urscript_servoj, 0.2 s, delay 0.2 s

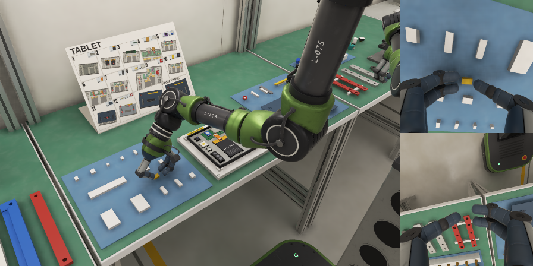R joints 53 -15 114 -29 -71 -132, 243 -520 122, 0 0 -100, 14 99 0, 18, tips 0 -18 130, 12 17 131, -12 17 131. L joints 12 -3 83 -44 -79 -87, 413 374 12, -1 6 -100, -11 99 6, 22, tips 0 20 129, 12 -19 131, -12 -19 130. Torso joints 814. Base. Camera -182 676 722, 61 -47 -64, -60 -80 2
servoj([0.9257, -0.2561, 1.9820, -0.5040, -1.2322, -2.3103]) # right
rq_move(220) # right
set_thumb([0.000, -0.018, 0.130]) # right
set_index([0.012, 0.017, 0.131]) # right
set_middle([-0.012, 0.017, 0.131]) # right
servoj([0.2021, -0.0554, 1.4570, -0.7700, -1.3840, -1.5215]) # left
rq_move(211) # left
set_thumb([0.000, 0.020, 0.129]) # left
set_index([0.012, -0.019, 0.131]) # left
set_middle([-0.012, -0.019, 0.130]) # left
set_torso([0.814])
set_base([0.000, 0.000, 0.0000])

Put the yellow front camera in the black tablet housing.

servoj([0.2043, -0.0511, 1.4267, -0.7737, -1.3625, -1.5039]) # left
rq_move(228) # left
set_thumb([0.000, 0.015, 0.130]) # left
set_index([0.012, -0.014, 0.131]) # left
set_middle([-0.012, -0.014, 0.131]) # left
set_base([0.000, 0.000, -0.0003])
